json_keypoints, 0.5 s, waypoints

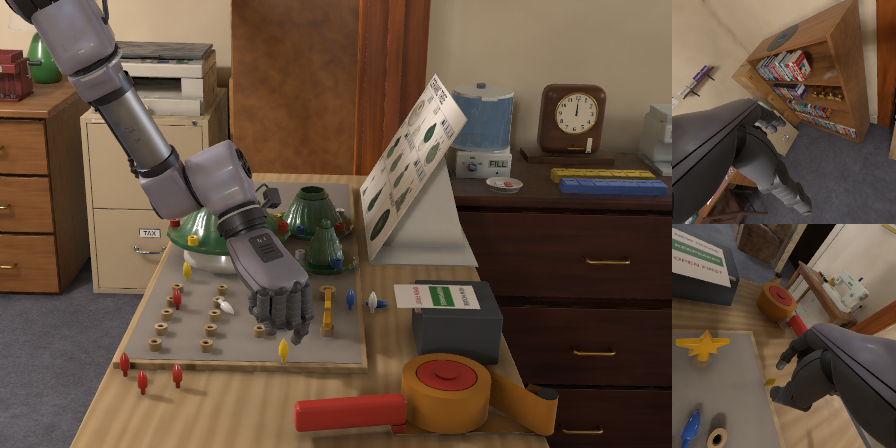R 0 -702 920, 0 0 -100, -26 -97 0, 13, tips 15 27 125, 22 66 126, 5 44 74, -11 40 66, -27 38 59. L 488 386 1467, 0 0 -100, -100 0 0, 96, tips 15 12 123, 26 -105 124, 5 -106 125, -16 -106 122, -40 -102 103. Base. Camera -838 -1246 1439, 82 46 -34, 50 -87 3
{"right": {"points": [0.3, -701.9, 1040.3, 4.1, -686.0, 920.3, -4.3, -717.9, 920.4], "thumb": [14.7, 26.9, 124.6], "index": [22.2, 66.2, 125.8], "middle": [5.0, 43.5, 74.2], "ring": [-11.3, 39.8, 65.9], "little": [-27.1, 37.8, 59.5]}, "left": {"points": [488.0, 385.6, 1587.0, 430.1, 385.7, 1466.9, 546.1, 385.6, 1467.1], "thumb": [15.0, 12.0, 123.1], "index": [25.9, -105.4, 124.4], "middle": [5.0, -106.2, 125.3], "ring": [-16.1, -106.3, 121.7], "little": [-39.7, -102.0, 103.2]}, "base": [0.0, 0.0, 0.000]}

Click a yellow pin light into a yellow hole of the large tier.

{"right": {"points": [2.8, -702.3, 1018.3, 6.9, -686.4, 898.3, -1.7, -719.0, 898.4], "thumb": [14.8, 27.0, 124.7], "index": [21.6, 65.9, 125.9], "middle": [5.0, 43.2, 74.0], "ring": [-11.4, 39.7, 65.3], "little": [-27.0, 37.6, 59.3]}, "left": {"points": [488.1, 385.9, 1587.1, 430.3, 386.0, 1467.1, 546.3, 385.9, 1467.2]}, "base": [-0.1, 0.2, 0.000]}
